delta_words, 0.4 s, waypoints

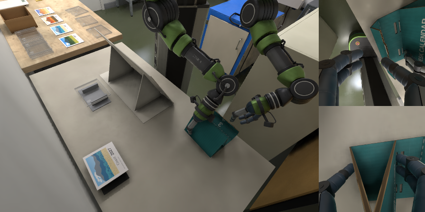R 195 623 384, -1 100 -1, 83 1 55, 71, tips 0 -38 146, 12 49 147, -12 50 147. L 363 578 403, -27 95 13, -96 -25 -16, 33, tips 0 25 145, 12 -24 147, -12 -25 147. Base. Camera 654, 4 78 63, 100 -5 0

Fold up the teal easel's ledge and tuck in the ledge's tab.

R down 9 away 2 tipleft 1 close 15t500508499i500496500m500496500 L right 1 down 11 tipaway 0 open 1t500501500i500500500m500500500
